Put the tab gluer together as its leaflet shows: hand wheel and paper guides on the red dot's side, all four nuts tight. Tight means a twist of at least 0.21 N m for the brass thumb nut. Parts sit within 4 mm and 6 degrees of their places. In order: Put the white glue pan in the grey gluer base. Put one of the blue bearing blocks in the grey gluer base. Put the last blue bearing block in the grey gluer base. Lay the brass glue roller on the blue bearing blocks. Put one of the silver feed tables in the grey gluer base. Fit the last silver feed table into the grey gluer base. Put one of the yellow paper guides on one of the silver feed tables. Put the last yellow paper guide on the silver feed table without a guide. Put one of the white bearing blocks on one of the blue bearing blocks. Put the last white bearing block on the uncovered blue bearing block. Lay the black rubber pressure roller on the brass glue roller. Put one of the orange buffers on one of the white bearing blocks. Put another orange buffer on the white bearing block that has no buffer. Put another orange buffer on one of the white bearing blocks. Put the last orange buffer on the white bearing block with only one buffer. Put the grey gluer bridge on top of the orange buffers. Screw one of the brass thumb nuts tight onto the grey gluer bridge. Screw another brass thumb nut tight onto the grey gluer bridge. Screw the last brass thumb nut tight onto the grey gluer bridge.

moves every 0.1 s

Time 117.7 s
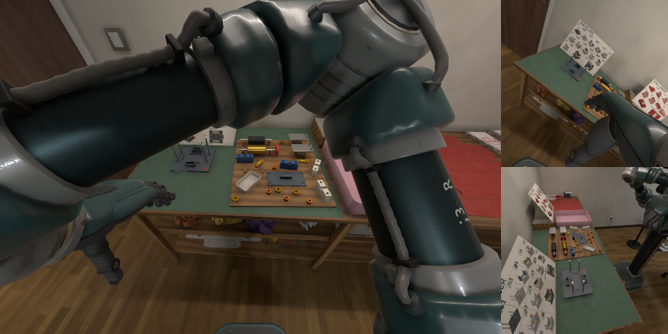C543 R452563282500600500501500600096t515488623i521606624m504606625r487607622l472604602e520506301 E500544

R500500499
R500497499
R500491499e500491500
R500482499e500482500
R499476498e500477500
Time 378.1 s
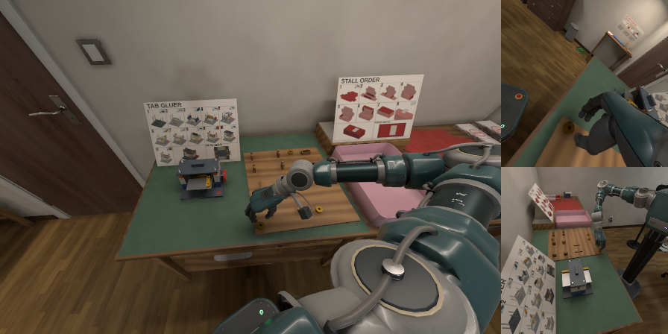C546 R506636319499600500401499486029t515525624i524568626m507569626r490540566l479539560e601557301 E470547

R499500498
hold
hold
hold
R499504496t500495500i500505500m500505500
R500510494501500499500
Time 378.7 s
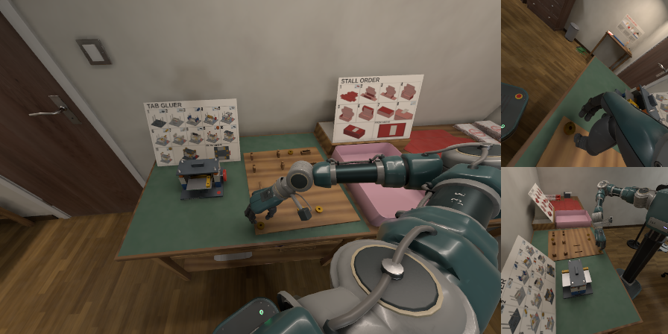C546 R506637318500600500401500486034t515522624i524571626m507571626r490540566l479539560e601557301 E470547

R500513492501501499500
R500513492
R499514495
R499516498
R499514499
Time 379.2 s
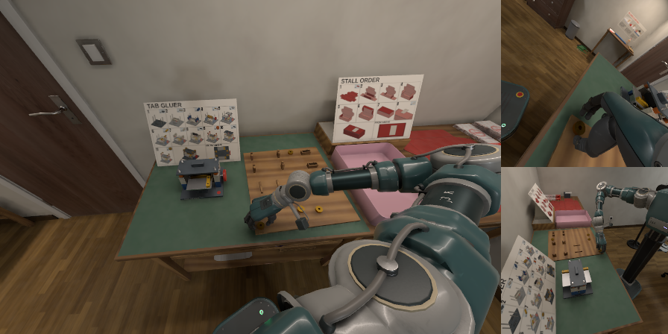C546 R506645316500600500401501487038t515520624i524573626m507574626r490540566l479539560e599559303 E470547

R500509499
hold
R499501498
hold
hold
Rt500503500i500497500m500496500
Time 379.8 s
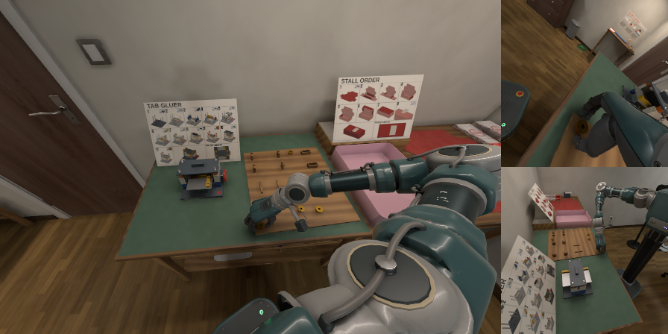C546 R507647316500600501401501487038t515520624i524573626m507574626r490540566l479539560e599560304 E470547

Rt500506500i500494500m500494500
Rm500494500
Rt500504500i500494500m500494500
Rt500504500i500495500
Ri500497500
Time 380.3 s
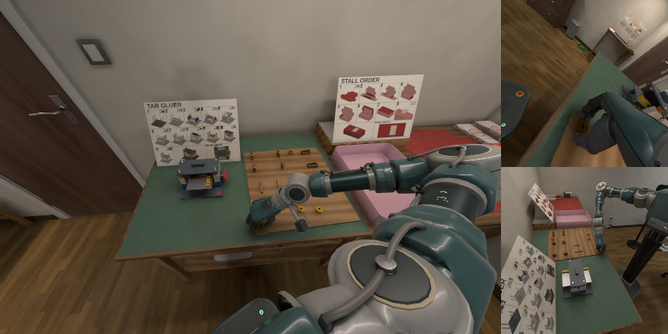C546 R507647316500600501401501487024t515526624i524565626m507565626r490540566l479539560e599560304 E470547

Ri500498499m500497499
Rt501510497i499495498m499493497r500500498l500500498
Rt502517495i499492497m499490496r500500497
Rt501515496m499492497r500500497l501500497
R500498499m500491497r500500497
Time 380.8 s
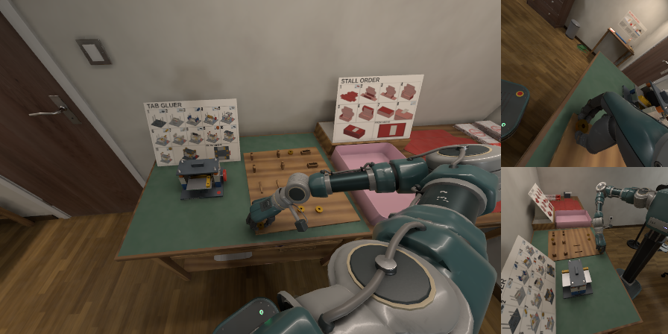C546 R507647316500600501401501487020t515529624i524562624m506564625r490540563l479539557e599560304 E470547

R500490499t500509498i499496500m500494498r500500497l501501498
R498480499r500500497l500500498
R494470501500503500500t501508498i499497499m500495498r500500497l500500498
R489464504500505500500t500507498i500498499l500500498
R477462511500508500500t500505499m500496499r500501498l500501498
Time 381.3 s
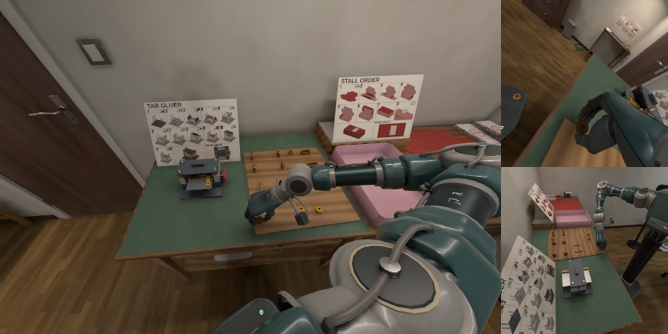C546 R504635317500600501400500491021t515528624i524562625m506564625r490540559l479540554e600557302 E470547

R466465517500511500500i500499500
R458470523500512500500r500502499l500501499e476505530
R455474526500512500500
R453477527500512500500
R453481526500512500500
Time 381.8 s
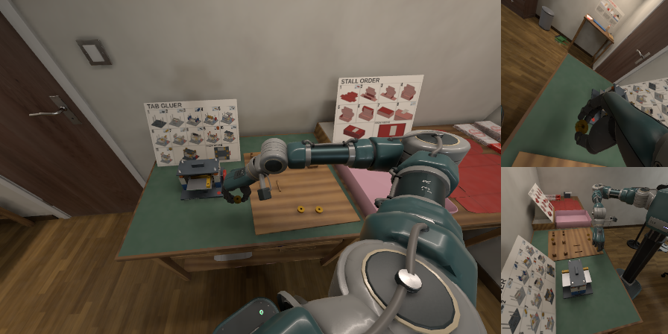C546 R484621330501600500401501512021t515527624i524563625m506564626r490542557l478541552e587560317 E470547

R453482526501512501500i499498499
R452484527501513501500t500507498e458502528
R452486527500513501500e454499526
R452487528500512500500
R452489528501512500500t501509498i500496499m500494497r499501499
